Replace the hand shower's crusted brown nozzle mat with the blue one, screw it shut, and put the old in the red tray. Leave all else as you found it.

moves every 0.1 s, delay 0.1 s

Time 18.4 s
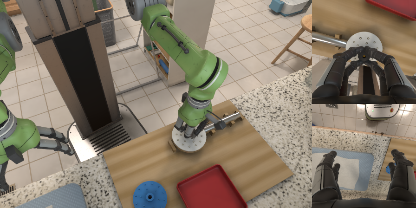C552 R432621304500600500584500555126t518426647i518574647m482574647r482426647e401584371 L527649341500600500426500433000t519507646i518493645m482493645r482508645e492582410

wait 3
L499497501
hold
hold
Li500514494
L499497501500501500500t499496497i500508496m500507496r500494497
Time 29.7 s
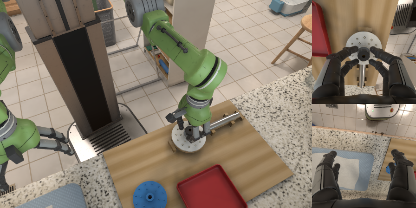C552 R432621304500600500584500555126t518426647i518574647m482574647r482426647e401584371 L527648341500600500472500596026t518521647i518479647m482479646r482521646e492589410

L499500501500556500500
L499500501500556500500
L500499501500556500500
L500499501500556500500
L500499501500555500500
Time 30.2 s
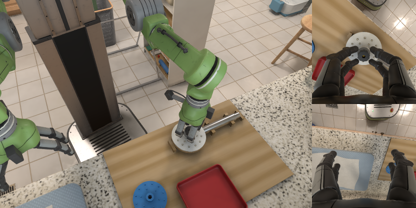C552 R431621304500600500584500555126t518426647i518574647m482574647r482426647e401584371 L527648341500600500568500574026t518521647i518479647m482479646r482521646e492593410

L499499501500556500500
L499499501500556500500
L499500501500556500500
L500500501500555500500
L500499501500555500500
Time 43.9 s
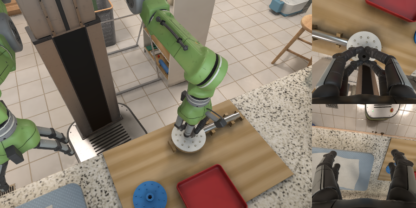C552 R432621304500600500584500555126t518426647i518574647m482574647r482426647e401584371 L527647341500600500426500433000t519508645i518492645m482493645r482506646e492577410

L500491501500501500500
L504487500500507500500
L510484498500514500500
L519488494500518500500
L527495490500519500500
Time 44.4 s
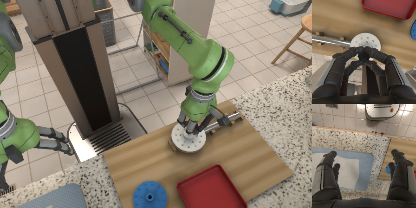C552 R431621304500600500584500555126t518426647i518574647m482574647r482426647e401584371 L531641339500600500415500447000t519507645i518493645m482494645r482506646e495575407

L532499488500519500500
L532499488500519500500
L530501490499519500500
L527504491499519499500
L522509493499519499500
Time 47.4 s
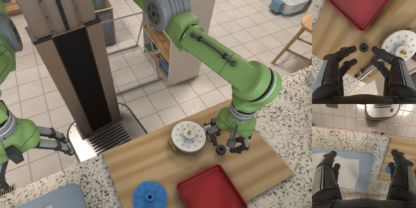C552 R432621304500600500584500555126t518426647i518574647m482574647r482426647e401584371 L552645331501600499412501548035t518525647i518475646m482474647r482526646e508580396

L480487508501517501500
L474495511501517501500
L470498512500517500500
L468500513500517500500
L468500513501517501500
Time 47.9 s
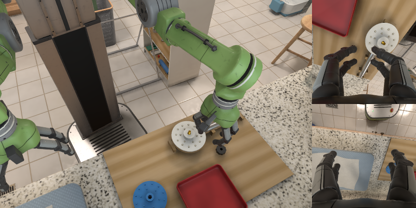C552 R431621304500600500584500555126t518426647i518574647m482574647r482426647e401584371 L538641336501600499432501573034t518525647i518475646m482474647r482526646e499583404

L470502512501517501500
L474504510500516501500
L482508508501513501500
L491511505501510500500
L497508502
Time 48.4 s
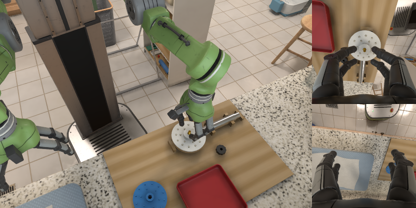C552 R431621304500600500584500555126t518426647i518574647m482574647r482426647e401584371 L527644341501600500453500588034t518525647i518475646m482474647r482526646e492587410

hold
hold
hold
L499510501t500497500i500502500m500503500r500498500e501499499
L499520501t500495500i500504500m500505500r500496500
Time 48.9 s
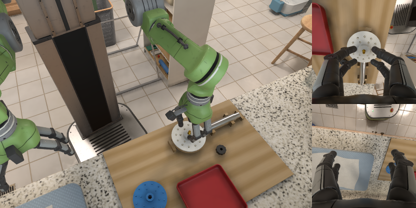C552 R431621304500600500584500555126t518426647i518574647m482574647r482426647e401584371 L527647341500600500454500589034t518525647i518475646m482475647r482525646e492587410

L500521501r500496500
L500515500t500498500
L500507500t500495498i500508498m500508498r500492498
L500502501499501500500t500499500i500501500m500501500r500499500
Lt500500501
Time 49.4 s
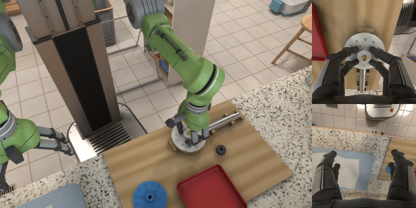C552 R432621304500600500584500555126t518426647i518574647m482574647r482426647e401584371 L527654341500600500454500589020t518518645i518482645m482483646r482518645e492589410

L499500502500500500500m500496501
Lt500503501i500498501r500502501
Lm500497501
Lt500498501i500502501m500501501r500498501
L500500501t500496500i500504500m500504500r500496500
Lt500495500i500505500m500505500r500495500
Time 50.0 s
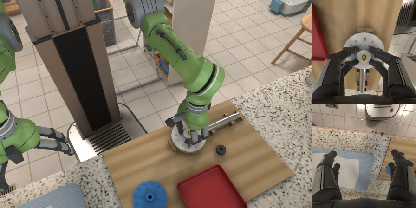C552 R431621304500600500584500555126t518426647i518574647m482574647r482426647e401584371 L527653341500600500454500589021t518518647i518481647m482480647r482519647e492589410

L500500501t500494500i500505500m500506500r500494500
Lt500499500i500505500m500505500r500495500
Li500500499m500501500r500495500
Lt500496498i500505498m500505498r500495498
Lt500491497i500510496m500510496r500491496
Lt500490496i500513495m500513495r500489495
Lt500494498i500509497m500508497r500493497
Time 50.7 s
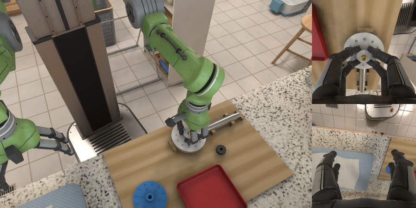C552 R431621304500600500584500555126t518426647i518574647m482574647r482426647e401584371 L527654341500600500454500589013t519514646i518485646m482485646r482514646e492589410

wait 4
L499498501
L499493501
L500486501
L500479501
L498476500
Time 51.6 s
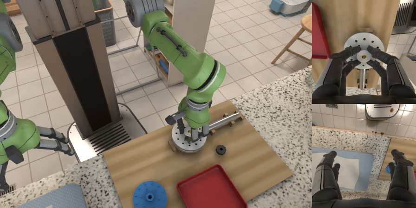C552 R432621304500600500584500555126t518426647i518574647m482574647r482426647e401584371 L527648341500600500454500589013t519514647i518485646m482485646r482514646e492587410

L493476498500506500500
L486479495500512500500
L476488490500515500500
L467495485501517500500
L463499483501517501500
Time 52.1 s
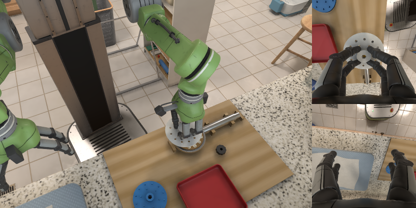C552 R432621304500600500584500555126t518426647i518574647m482574647r482426647e401584371 L517640336501600500474500596013t519514647i518485646m482485646r482514646e489584408

L462500482500517501500
L463500483499517500500t499494498i500509497m500509497r500492497
L464501484499517500500
L470507487500517501500t499493498r500491497
L476514490500517501500
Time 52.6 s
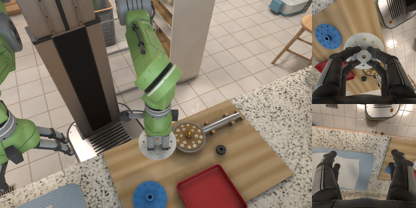C552 R431621304500600500584500555126t518426647i518574647m482574647r482426647e401584371 L499642327500600500505500600013t518514647i518485646m482485646r482514646e484584403

L485523494500517500500t500492497i500510496m500510496r500490496
L492529497499516500500i500511496m500511496
L497531500499515500500
L499529501499513500500
L500522501499508500500
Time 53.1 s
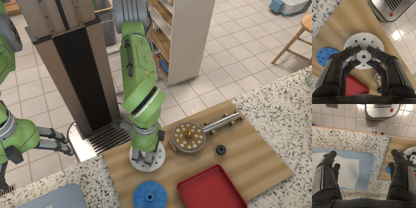C552 R431621304500600500584500555126t518426647i518574647m482574647r482426647e401584371 L494656325500600500533499594012t519514647i518485646m482486646r482514646e482590402

L500515501499504500500
L500508502
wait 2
Lt500496498i500506498m500506498r500495498
Lt500501500i500501500m500501500r500500501
Li500499500m500499500r500501500
Lt500502500i500498500m500498500r500502500
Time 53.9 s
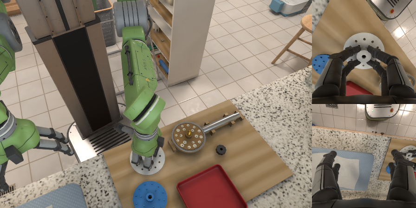C552 R431621304500600500584500555126t518426647i518574647m482574647r482426647e401584371 L494660325500600500536500593016t519515646i518483646m482484646r482516646e482592402

L500500502t500502500i500498500m500498500r500502500
Lt500503500i500497500m500497500r500503500
Lt500510500i500491500m500491500r500510500
L500498501t499512500i500489500m500489500r500511500
L500489501500501499500t499512500i500488500m500488500r500511500
L500478501499504498500t499504500i500496500m500496500r500504500
L499470501498509496500t500499500i500501500m500501500r500499500e497496504
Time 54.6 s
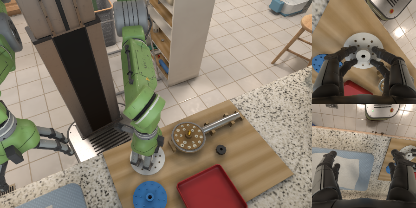C552 R431621304500600500584500555126t518426647i518574647m482574647r482426647e401584371 L494658325501600500537500593040t518528646i518472646m482472647r482527646e482591403

L499467502498513495500t500497500r500498500e496498505
L503469503497514494500
L509474505496515493500
L518484508496515494500t500499500
L527493511496515494500
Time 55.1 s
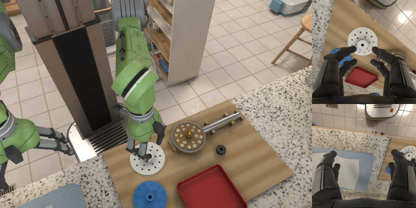C552 R431621304500600500584500555126t518426647i518574647m482574647r482426647e401584371 L497643326511599492559500581036t518526646i518474646m482475646r482525646e481591409

L532499513495515494500
L533501514495515494500
L534501514495515494500
L534500514494515495500
L533500514494515495500
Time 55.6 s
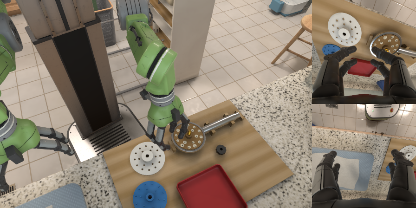C552 R431621304500600500584500555126t518426647i518574647m482574647r482426647e401584371 L514642332516596479579500561035t518525646i518474646m482475646r482525646e483598419

L531500514494514495500
L526501512495512496500
L520500509496509497500
L511500505497505498500
hold
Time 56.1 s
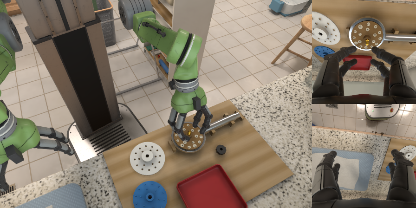C552 R432621304500600500584500555126t518426647i518574647m482574647r482426647e401584371 L528642337516593467590500543035t518525646i518474646m482475646r482525646e484601426

hold
L499499501500500500500
hold
hold
L500508500t500498500i500502500m500502500r500498500e500496500
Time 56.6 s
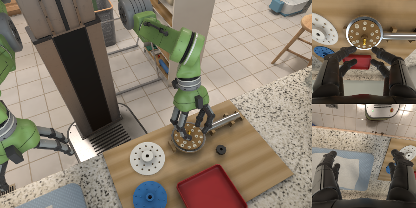C552 R431621304500600500584500555126t518426647i518574647m482574647r482426647e401584371 L528642338516593466591500542035t518525646i518474646m482475646r482525646e484601426

Re500498500 L500516500t500496500i500504500m500505500r500495500e499500501
L500519501t500496500i500504500
L499518501t500498500r500497500
L499514501t500495499i500508498m500508498r500492498
L499511501t500499500i500501500m500501500r500499500
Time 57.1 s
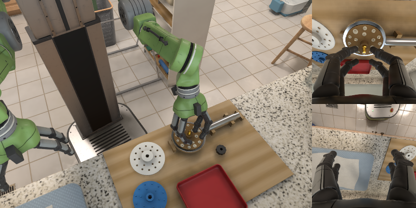C552 R432621304500600500584500555126t518426647i518574647m482574647r482426647e401584371 L529651337516593466591500542026t518521646i518479646m482480646r482520646e484602427

Lt500496499i500505499m500506499r500494499
L500501501t500502501i500498501m500497501r500503501
Li500497501
hold
Lt500499501i500500501m500502500r500498500
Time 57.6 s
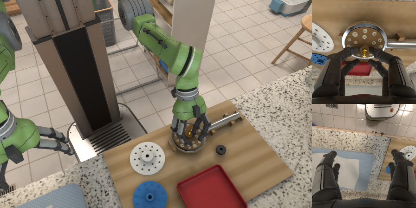C552 R431621304500600500584500555126t518426647i518574647m482574647r482426647e401584371 L528652337516593466591500542022t518519646i518481646m482481646r482519646e484603427

L500500501t500496500i500503501m500504500r500496500
hold
Lt500495500i500505500m500504500r500496500
Lt501500500i500505500m500504500r500496500
Li500505500m500504500r500496500
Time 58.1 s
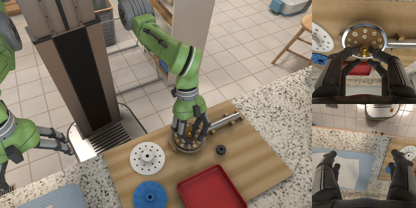C552 R431621304500600500584500555126t518426647i518574647m482574647r482426647e401584371 L529652337516593466591500542017t518516647i518484647m482486646r482515646e484603427

Li500500499m500504500r500496500
Lm500505500r500496500
Li500499500r500496500
Lm500505500r500496500
Li500499500m500505500r500496500
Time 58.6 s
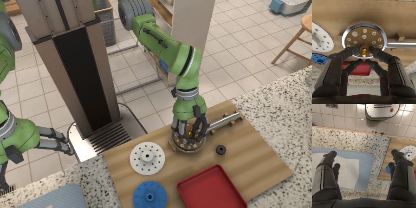C552 R431621304500600500584500555126t518426647i518574647m482574647r482426647e401584371 L529652337516593466591500542018t519517647i518483647m482491646r482509646e484603427

Lr500495500
Lt500497499i500504499m500503499r500497499
Lt500491497i500514495m500512494r500488494
Lt500485493i500522490m500520488r500480488
Lt500483493i500524489m500523487r500478487
Lt500486494i500520491m500519489r500482490
Lt500492498i500513496m500512495r500489495
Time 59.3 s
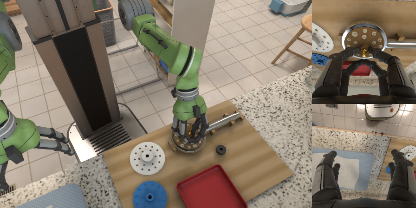C552 R431621304500600500584500555126t518426647i518574647m482574647r482426647e401584371 L529652337516593466591500542014t519515646i518485646m482495646r482506646e484603427

Lt500493498i500510497m500509496r500491496
L499498501t500492497i500513496m500512495r500489495
L500493501t500489496i500516494m500515493r500486493
L500485501t500491497i500513495m500512494r500488495
L500476501t500493497i500510496m500510495r500491496
L500472499t500492497i500512495m500511495r500490495
L502473489
